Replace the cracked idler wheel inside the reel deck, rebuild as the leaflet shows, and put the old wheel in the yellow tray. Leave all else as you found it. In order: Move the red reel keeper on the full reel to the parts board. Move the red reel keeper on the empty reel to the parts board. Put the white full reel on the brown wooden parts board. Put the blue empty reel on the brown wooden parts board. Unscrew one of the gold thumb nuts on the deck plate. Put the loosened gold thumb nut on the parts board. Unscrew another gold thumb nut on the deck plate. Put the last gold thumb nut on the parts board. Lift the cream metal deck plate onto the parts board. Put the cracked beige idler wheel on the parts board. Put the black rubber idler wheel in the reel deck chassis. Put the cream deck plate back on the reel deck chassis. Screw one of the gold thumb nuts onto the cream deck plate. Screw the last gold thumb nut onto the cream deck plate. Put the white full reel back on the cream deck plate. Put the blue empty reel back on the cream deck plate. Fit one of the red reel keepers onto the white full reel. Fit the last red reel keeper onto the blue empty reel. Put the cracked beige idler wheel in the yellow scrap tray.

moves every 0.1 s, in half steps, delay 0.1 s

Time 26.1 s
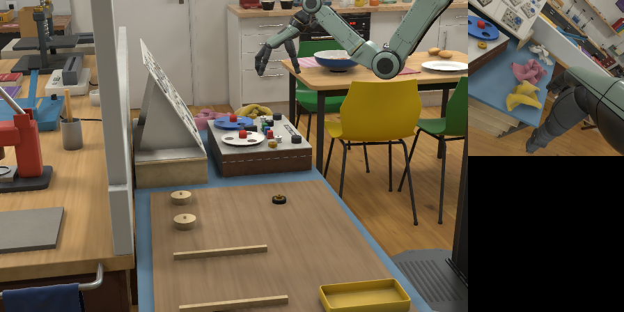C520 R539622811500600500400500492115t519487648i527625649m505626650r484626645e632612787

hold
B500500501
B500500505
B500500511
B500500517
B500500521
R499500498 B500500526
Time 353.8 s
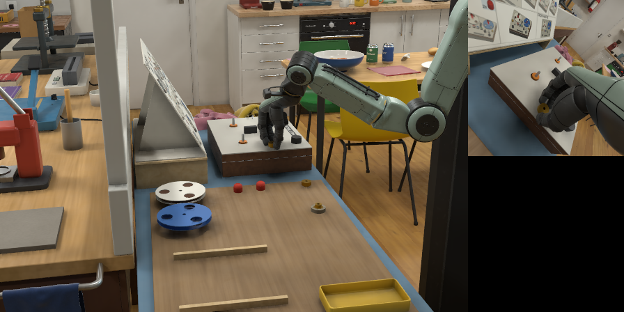C520 R526642670501600500444500583021t520535649i531575650m508574650r487552568e626620638

R500502500500426500500t499498500i500504500m500504500
R500502500500428500500t499498500
R501500502498430501500m500502500
R503502500498430501500t500499500m500502500r500498504
R502502499498430501500i500501500r500497507
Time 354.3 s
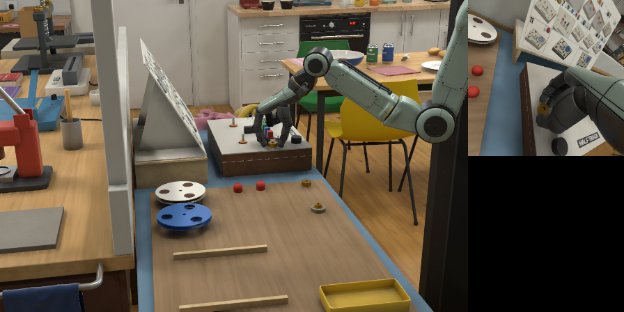C520 R526642670501600500404500528027t519533648i531579650m508578650r487552568e630621642

R500500500498430501500r500497508
R500500500498428501500m500501500r500499507
R500500500499426498500
R500500500499420498500
R500500500497416500500t500499500r500500501
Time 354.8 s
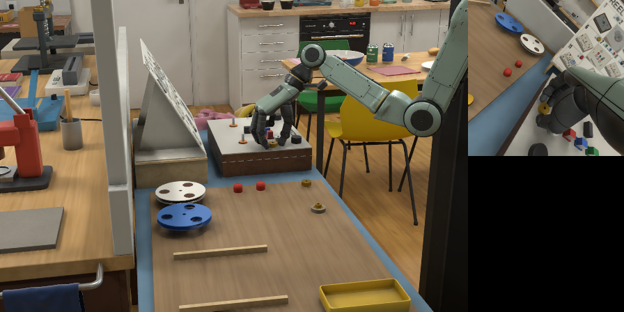C520 R526642669500600501408500460028t519532648i531580650m508580650r487548579e621617651

R501498502497438500500t500503500i500497500m500497500r500500501
R500498500499472498500t500506500i500496500m500495500
Rt500509500i500496500
R502500499t500503500i500496500m500495500
R500500500500522500500t500497500i500496500m500498500
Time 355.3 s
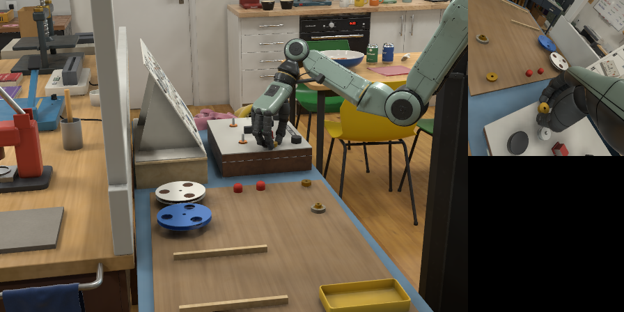C520 R526642670500600500429500430020t519536649i531576650m508576650r487548580e615614655

R500500500500558500500t501504499i499499500m500498499
R502502499500578500500t502513497i499496499m500495498r500500497
R502500499500580500500t502520494i498492497m500492496r500500496
R502500499501576502500t502520494i499491497m500491496
R500500500501572502500i498490496m499490496r500500497
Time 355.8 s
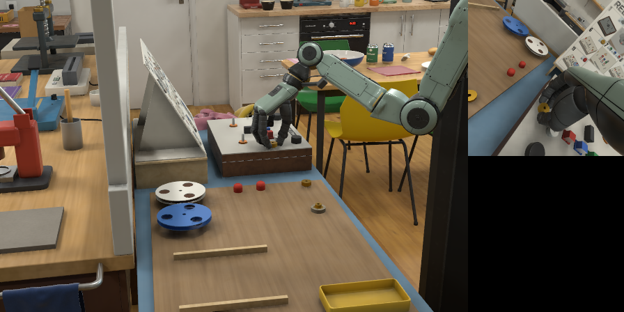C520 R526643669501600500402501482017t519539648i531574650m508575649r487548576e627620646

R500498500501570502500i498490497r500500497
R500498500501570502500t503519494r500500497
R498498501501568502500m500492497r500501497
R498500501500568500500r500501497
R498500501502570499500
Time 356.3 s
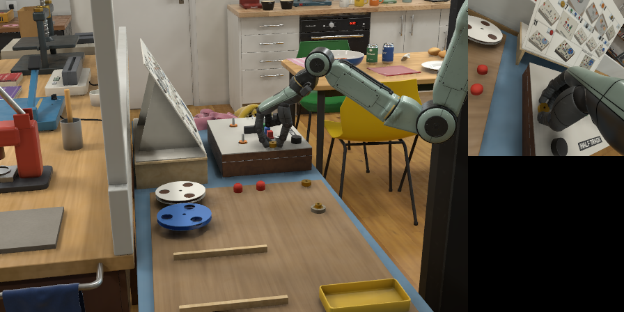C520 R526643669500600499412500547016t519539648i531574650m508573649r487549572e630621640

R498500501502572499500r500501497
R498500501500574500500
R500500503500578500500
R500500503500570497500r499502499
R500498503500540497500
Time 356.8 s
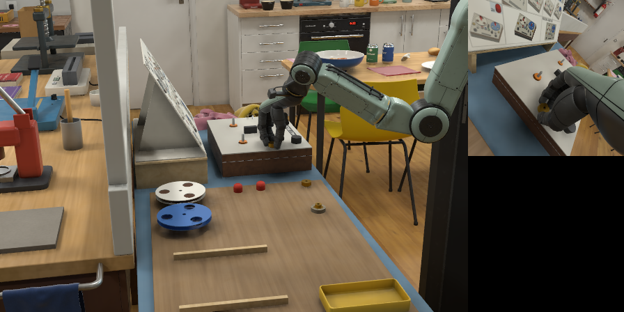C520 R526643669499600500464500593016t519538648i531573650m508573649r487550568e619618636

hold
hold
Rt503518494i499492497m500494497
R501498502500494500500t501508498i499496499m500497499
R501498502500466500500t499500500i499500500m500501500
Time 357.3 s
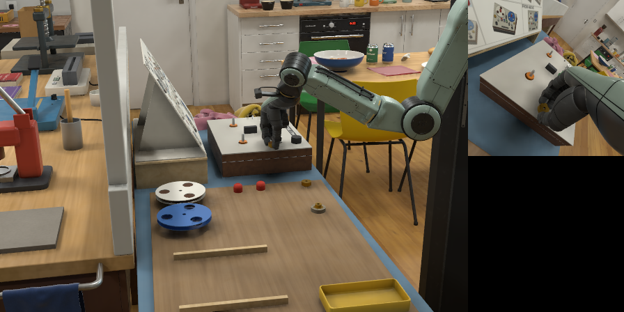C520 R526642669500600500474500597016t518538648i531573650m508573649r486552568e618618636

R500500503499434498500t500499500i500501500
R501500502499422498500i500501500m500501500
R503500500500424500500t500500499i500501500m500501500
R501502502498426501500t499500500i500502500m500502500
R500502500498428501500t499497500i500504500m500505500
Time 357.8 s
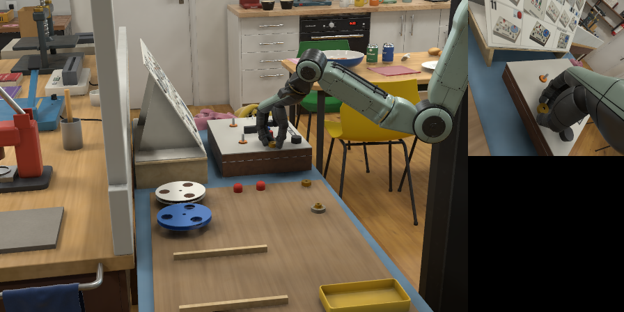C520 R526642670501600500423500564021t519535648i531576650m508575649r486552568e629621639

R500500500498430501500i500504500m500504500
R502502499498430501500t500498500r500499503
R500502500498430501500t501499500m500501500r500499506
R500500500500428500500r500499506
R501500502500426500500t501500500m500501500r501499506
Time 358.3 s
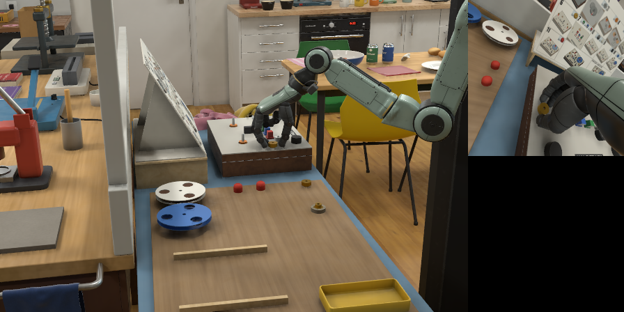C520 R526642670500600501400500502028t519532649i531580650m508579649r486551572e628620645

R501500502497424500500r501498505
R500500500497420500500r500498504
R500500500497416500500r500499503
R500500500497438500500t500504500i500496500m500497500
R500498500500472500500t500505500i500495500m500493500
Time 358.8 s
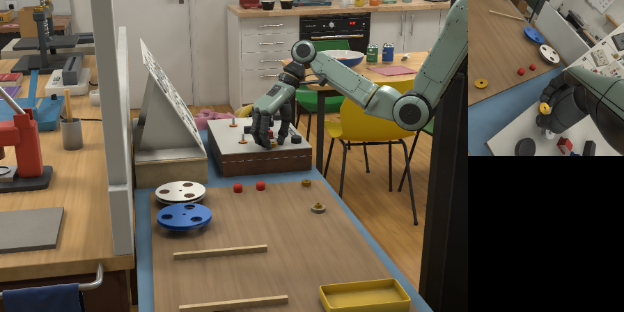C520 R526642670500600500424500435028t519532649i531580650m508580649r486549579e616614655

Rt500505500i500495500m500496500
R502500499t500504500i500495500m500496500
R502500499497524500500t500504499i500498499m500499499
R500500500497558500500t501511497i499495498m500495498r500500497
R502502499500576500500t503518494i498493497m500492496
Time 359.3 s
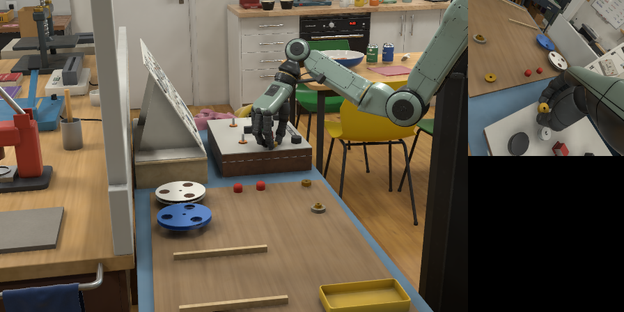C520 R526642670500600500420500441019t519536649i531574650m508575650r487549579e619616653

R502500499501578502500t503519494i498491497m500492497r500500496
R500500500501576502500r500500497
R499500498501574502500m500492497r500500497
R499498498501570502500r500500497
R500498500500570500500t504517494r500501497
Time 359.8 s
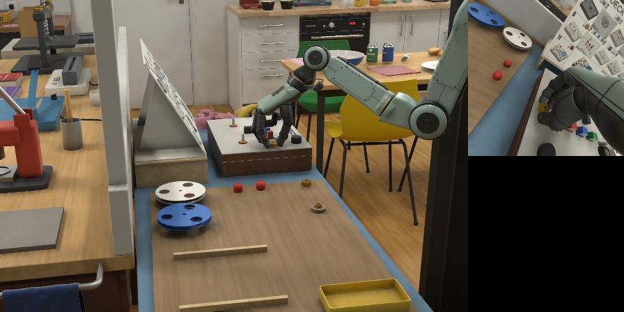C520 R526643670500600499400500503016t518539648i531574649m508574649r487549574e629620644

R498500501502570499500
R497500500502568499500r500501497
R500498500500570500500
R500498500500570500500m500494498r500501497
R498500501502574499500
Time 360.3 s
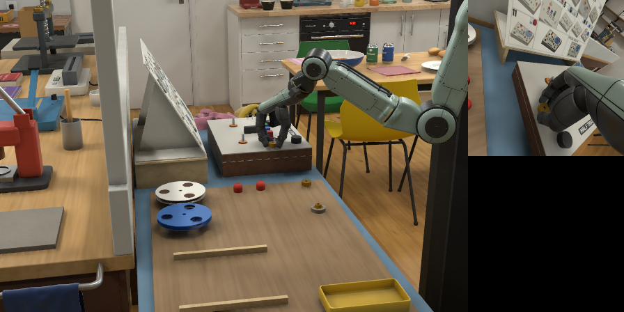C520 R526643669500600499428500570016t519538648i531574649m508573649r487550569e627621638

R498498501502578499500
R498498501502570499500
R498498501500540497500
hold
hold
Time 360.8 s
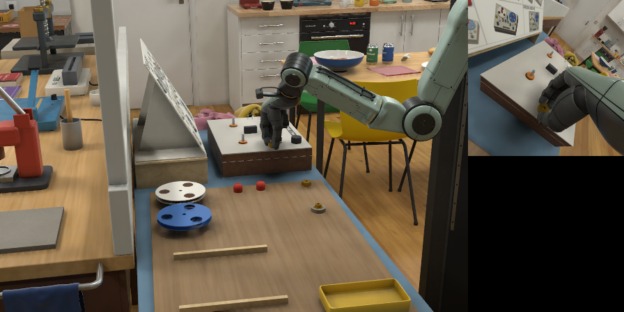C520 R526643669500600500475500597016t519538648i531574649m508573649r487551568e618617636

Rt504517496i499493498r500501500
R500498503500494500500t501507498i499497499m500497499
R500498503500464500500t499500500i499500500m500501500r500499500
R500500503499432498500t500500499i500501500r500499500
R501500502498424501500t500500499i500501500
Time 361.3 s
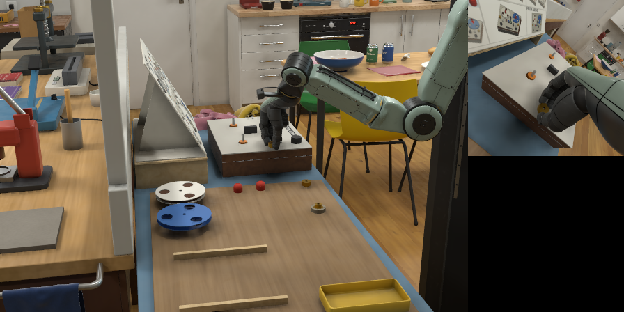C520 R526643669500600500457500590019t519536648i530574650m508573649r487551568e623619637

R501500502498426501500i500501500m500501500
R500500500500426500500t499500500i500502500m500502500
R500500500500428500500t499498500i500503500m500503500
R500500500498428501500
R502502499498428501500t500499500m500503500r500499502
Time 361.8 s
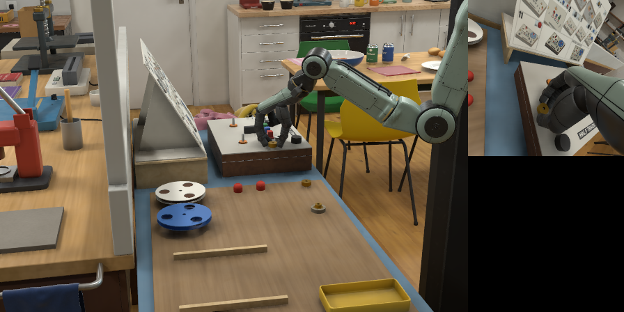C520 R526642670501600501409500541024t519534648i531578650m508577649r487551568e630621641

R503502500498430501500i500501500r500499506
R501500502498430501500t501500500i500501500m500502500r500499506
R500500500498426501500t501499501r500499507
R500500500499424498500m500501501r500499506
R498500501499422498500i500501501
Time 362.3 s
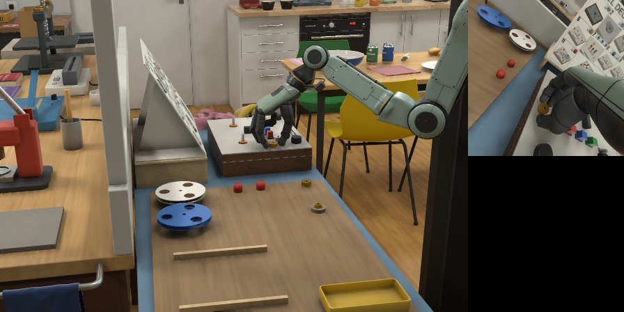C520 R526643669500600501403500474028t520533648i531579650m508579649r487549576e624618649

R498500501497416500500i500501500r500500503
R500498500497436500500t500504500i500497500m500497500
R500498500497472500500t500506500i500494500m500494500
Ri500495500
R502500499500500500500t499500500i500495500m500494500
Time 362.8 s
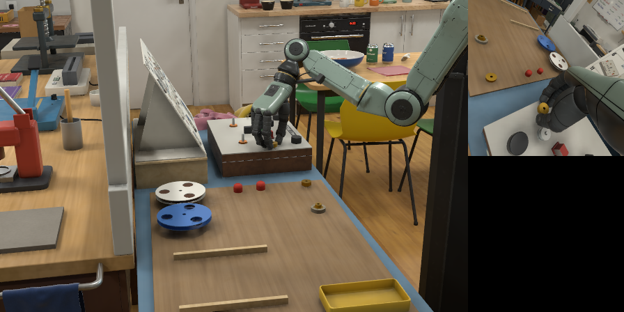C520 R526642670500600500429500430022t520535649i531576650m508576650r487549580e615614656

R502502499500522500500t500505499i500498499m500498499
R500502500500558500500t501513496i499495498m500495497r500500497
R503500500500578500500t503521494i498492497m499492496r500500496
R503500498501580502500t504521493i498491497m499491496
R500500497501576502500t504519494i498490497r500500497
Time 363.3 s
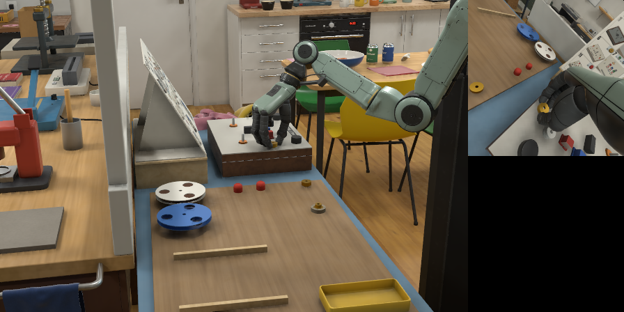C520 R526643670501600500406500467017t518538648i531574650m508574649r487549577e625619648

R499500498500572500500r500500497
R500498500500572500500r500500497
R500498500501570502500r500500497
R499500498503570500500r500501497
R499500498503570500500
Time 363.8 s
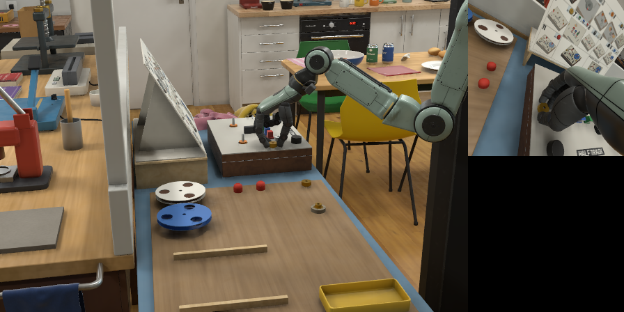C520 R526643669500600499406500535016t519538648i531574650m508573649r487549572e631621640

R498500501500570500500t504519494r500501497
R498500501500570500500
R498500501502574499500
R498500501502578499500r500501498
R498498501502572499500
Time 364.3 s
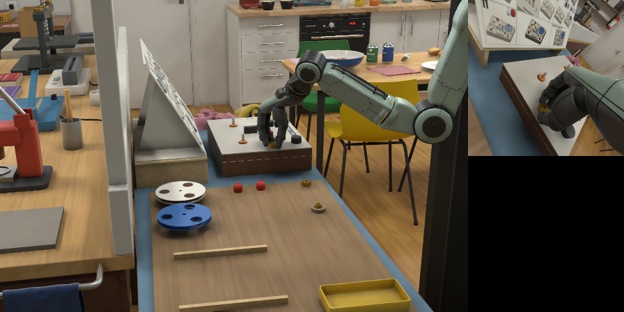C520 R526643669499600499451500587016t519538648i531574650m507572649r487550569e622619637

R498498501500540497500
R500498503500512497500
hold
R500498503500500500500
Rt503513496i499493498m500496498
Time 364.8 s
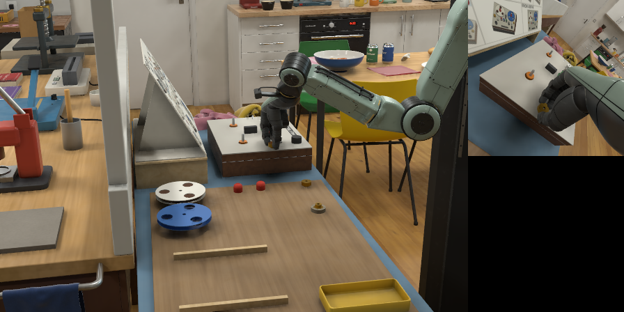C520 R526643669500600500475500597016t518538648i531574650m508572649r487551567e617617636

Rt501503500i500498500m500499500
R500498503500490500500t500499500i500501500m500501500
R500498503500458500500
R501500502499430498500i500502500m500501500
R503502500500422500500t500501500m500501500
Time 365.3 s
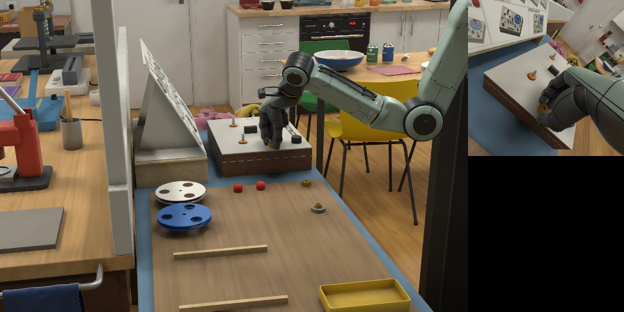C520 R526642670500600500455500589021t519534649i531575650m508574649r487551567e623619637

R501502502498424501500t499498499i500504500m500504500
R500500500498428501500
R500500500500430500500
R500500500500430500500t501499500i500501500m500502500r500498505
R502502499498430501500i500501500r500499506
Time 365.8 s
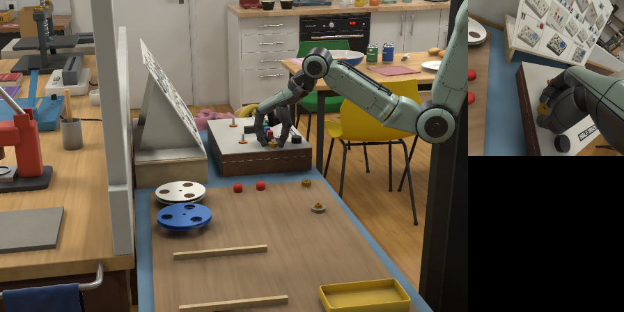C520 R526642670501600501408501539027t518533648i531579650m508578649r487551567e630621641

R501500502498430501500m501502501r500499506
R501500502498430501500r500499507
R500500500498428501500r500499506
R500502500499424498500
R500500500499420498500r500500502
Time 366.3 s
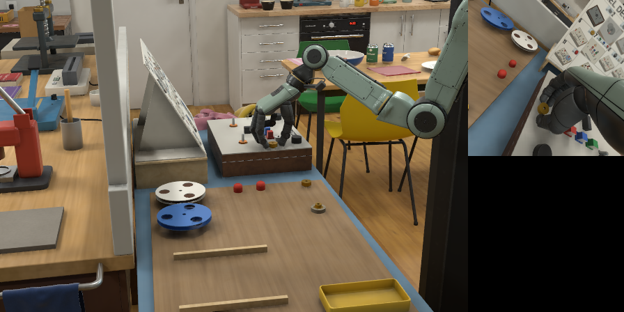C520 R526643669500600501404500471028t519532648i531580650m509580650r487548578e623618649

R500500500499418498500m500498500
R500498500497444500500t500503501i500496500m500495500
R500498500497478500500t500507501m500494500
Rt500504500i500495500m500494499
R502500499500502500500t500506500i500495500m500495500
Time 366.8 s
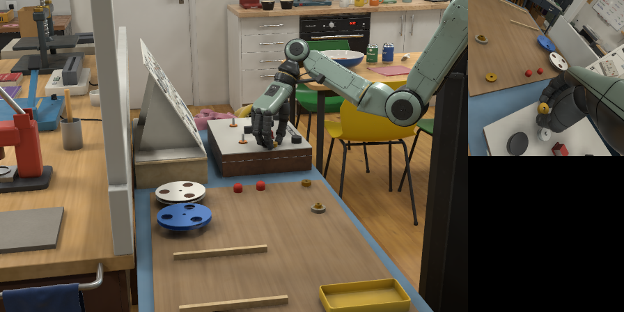C520 R526642670500600500429500430021t519536649i531576650m509575650r487548579e615614656

R500502500500530500500t501504499i499499500m500498499
R500502500500564500500t502512497i499497499m499495498r500500498
R502502499500578500500t503519494i498493497m499492496r500500496
R503500498500578500500t503521493i499491497m499490496
R500500497500576500500r500500496
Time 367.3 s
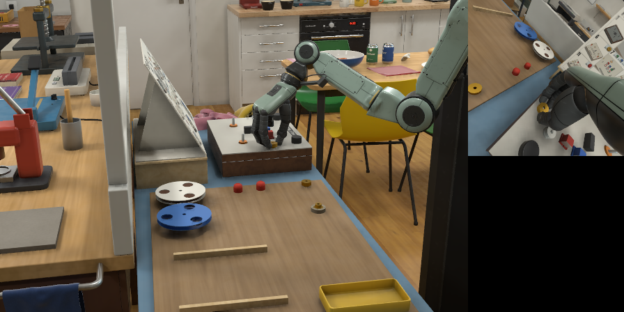C520 R526642670500600500405500470017t518538649i530576650m508574650r487548577e625619648

R499500498501574502500t503520494i499489497m500489496r500500497
R500500497501572502500m500490496r500500497
R500500497501570502500i498491497r500501497
R499500498500570500500
R499500498500570500500t507521493r500501497
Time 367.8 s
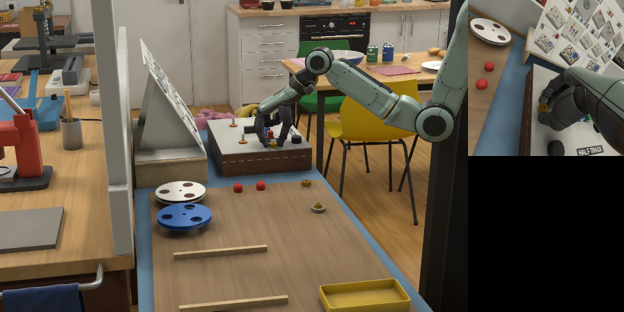C520 R526643670500600499407500538016t515539648i531574650m508573650r487549571e631621640

R499500498502570499500
R497500500502572499500t510520494i498491497r500501497
R497500500502576499500
R497500500502580499500t511520494r500502499
R498498501502568499500
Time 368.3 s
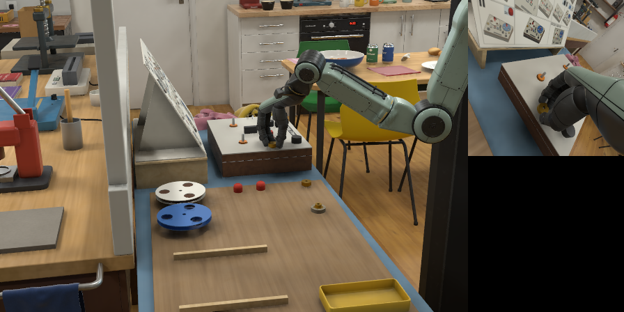C520 R526643669500600499446500584015t514539648i532574649m508572650r487550568e624620637

R500498503502536499500
hold
Rt511521494m499491496
hold
hold
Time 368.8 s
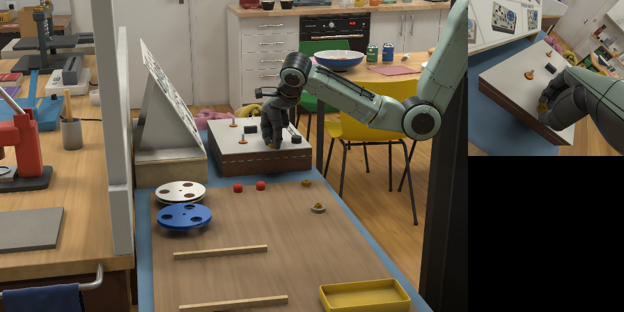C520 R526642669500600500475500597015t517538648i531574649m509572649r487552568e618617636

hold
Rt509517495i498492498m499494497
Rt503507498i499497499m500498499
Rt500499500i501500500m500501500
Ri500501500
Ri500501500m500501500
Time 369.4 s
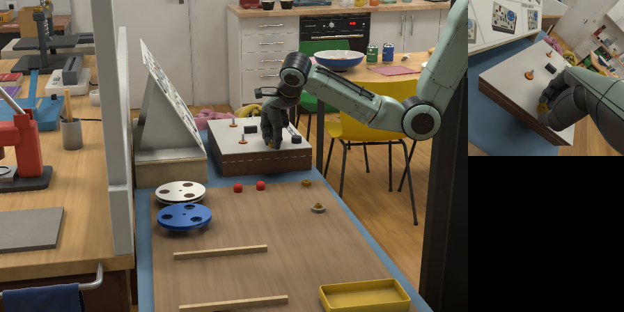C520 R526642670500600500475500597018t516536649i532575650m508572649r487552568e617617636

Rt501500500i500501500m500502500
Rt501498500i500503500m500503500
Rt502494500i500506500m500509500r500499503
Rt503493499i500507500m500510500r500497507
Rt503496500i500504500m500506500r500497508
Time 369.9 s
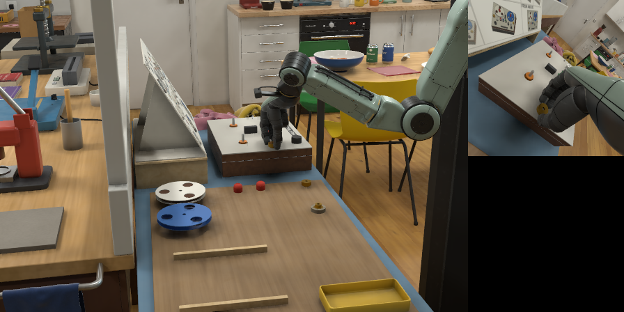C520 R526642670500600500475500597029t517532649i531580650m508579649r487551570e617617636

Rt502499500i500501500m500503500r500498507
Rr500499505
Rt500501500m500500501r500500503
Rm499500501
hold
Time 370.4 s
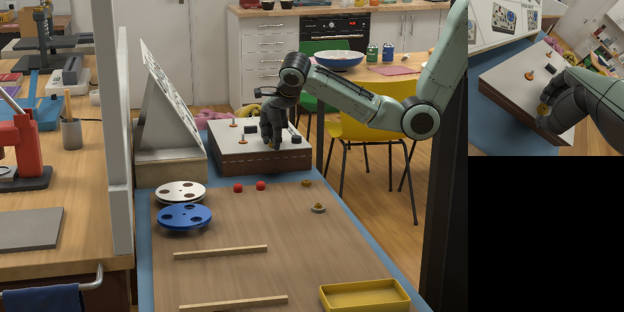C520 R526642670500600500475500597034t519530649i531582650m508583650r487548579e617617636

hold
Rt500502500i499498500m500497500
R502500499500494500500t500505499m500497499
R502500499500464500500t501513497i499494499m500493498r500500497
R500500500500434500500t502520495i499491498m500490497r500500496
R501500502498424501500t502517495i499492498m500492497
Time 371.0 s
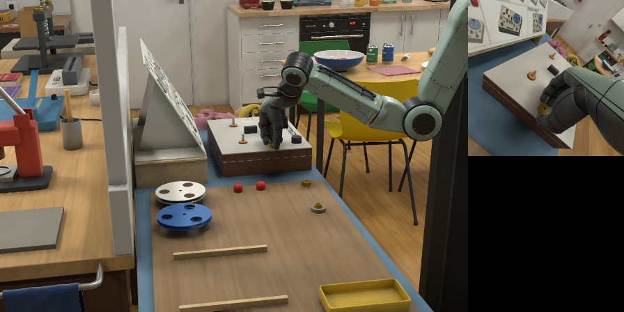C520 R526643669501600500457500590022t520537647i530578649m508578649r487549577e623619637

R501498504498426501500t499493501i501504501m500505501r500500503
R501498504501428502500t497491502i501506502m500506502
R500500503501428502500t496490502m500506502
R500500500498430501500t498497501i500501500m500501501
R500500500498452501500t500505500i500495500m500495500
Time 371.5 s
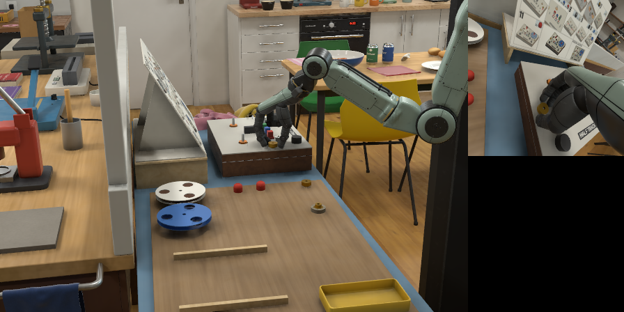C520 R526642670501600501409500541032t519530649i531581650m508581650r487548579e630621641

R500498500t501508500i500494500
R500500500t501507500i500494500m500494500
Rt500505500i500494500m500494500
R500502500500520500500t500502499i500497499m500499499
R500502500500548500500t501511497i499494498m500497498r500500498
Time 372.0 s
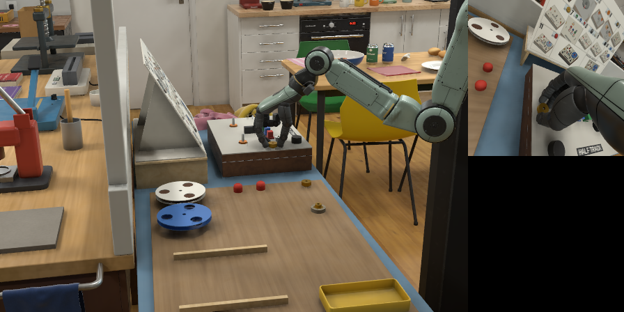C520 R526642670500600500404500529019t519536649i531575651m508574650r487549580e630621641

R502502499500564500500t502519493i498491496m500494496r500500496
R500500500500568500500t504523492i498488496m500491496
R498500501500568500500t506522493r500500496
R498498501502568499500t509521494r500500497
R498498501502568499500m499492497r500500497
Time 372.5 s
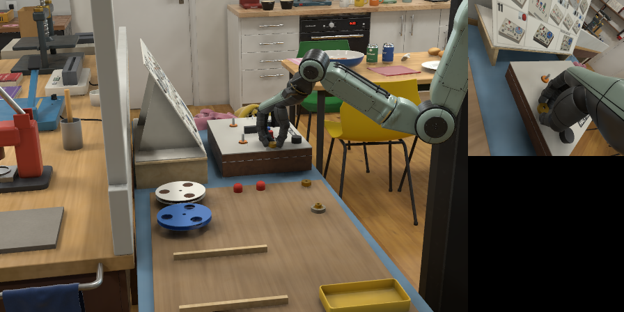C520 R526643669500600499438500579015t513539648i532573650m508573649r487549574e625620637

R498498501502568499500t512521493r500501497
R498498501502548499500
R498498501500520500500t513522493r500501497
hold
Rt513522493i496488496m500494498r500501497
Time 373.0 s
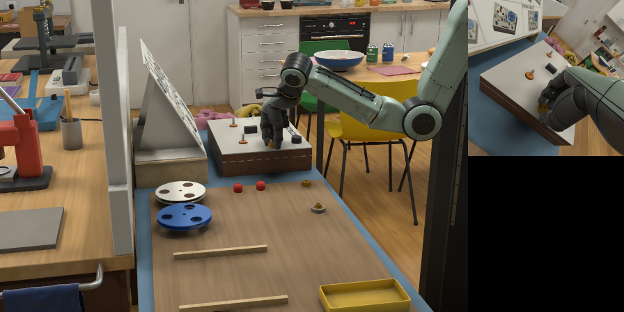C520 R526643669499600500475500597015t515539648i532574650m508571648r487550570e618618636

hold
hold
hold
Rt509516495i498491497m500496498r500501500
Rt503505499i499497499m500499499r500501500
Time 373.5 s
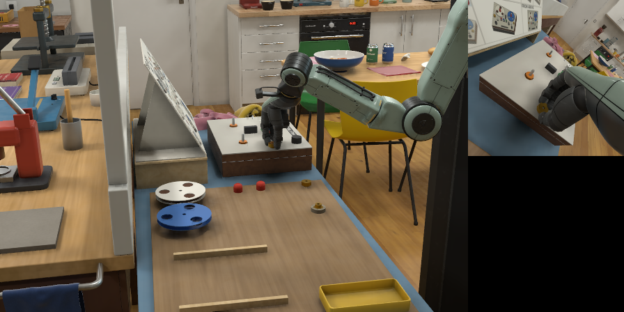C520 R526643669499600500475500597016t516538648i531574650m508571649r487551568e618618636

Rt500499500i500501500m500501500r500499500
Rr500499500
Rt501500500i500501500m500502500
Rt501500500i500501500
R498500501t501498500i500503500m500505501
Rt503494500i500506500m500510501r500499504
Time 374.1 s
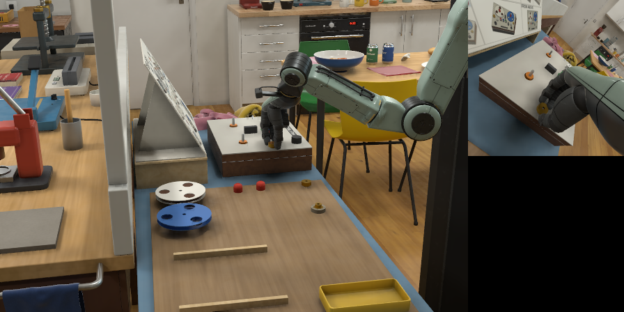C520 R526642669499600500475500597020t515535648i531577650m508572648r487550568e618617636

Rt504493500m500512501r500499506
Rt504496500m500510501r500499507
Rt502499500m500507501r500499507
Ri499500500r500499506
hold
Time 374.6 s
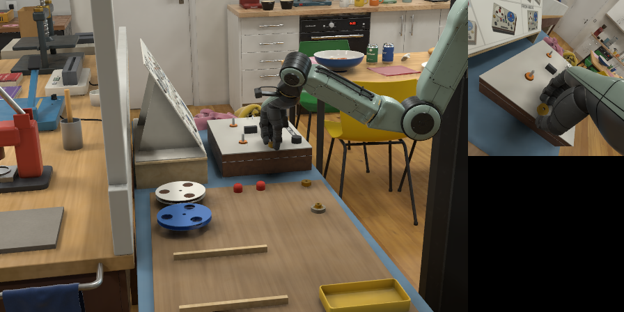C520 R526642670499600500475500597036t519529648i531582650m508586650r487548577e618617636

Rm500501501
Rm500500501
Rt500501500m500499500
Rm500498500
R500496500m500497500
R500480500
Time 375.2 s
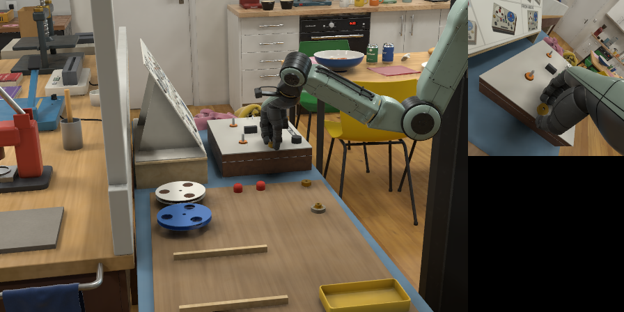C520 R526642670500600500475500597034t519530648i530582650m508585650r487548579e618617636

R502462499m500498500
R506454491499494498500
R509458483499486498500
R513474480502476499500
R513490480502468499500
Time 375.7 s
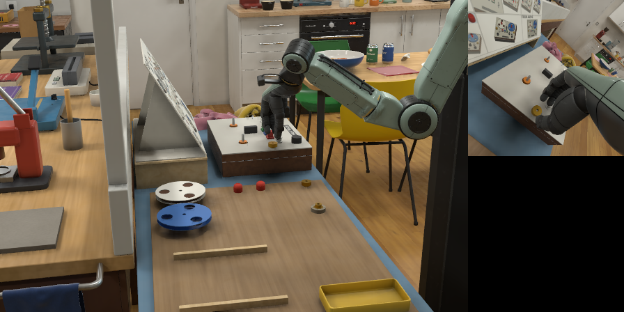C520 R527632667500600500468500595033t519530648i530582650m508582650r487548579e617617636

R515498476500464500500
R517500472498464501500
R517502472498464501500
R517502472500464500500
R518502474500464500500
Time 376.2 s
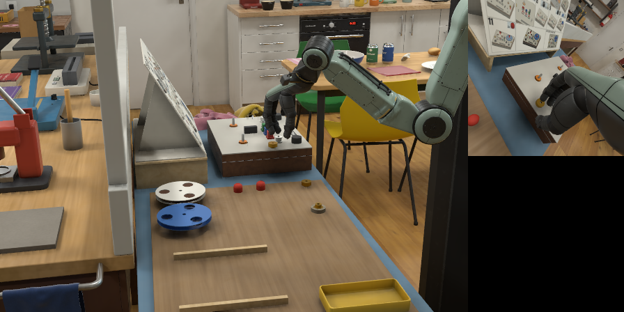C520 R532632660500600500437500578033t519530648i530582650m508582650r487548579e628621635

R517504472500464500500
R517510472498464501500
R518512471497464500500
R519514473499464498500
R518518474500464500500
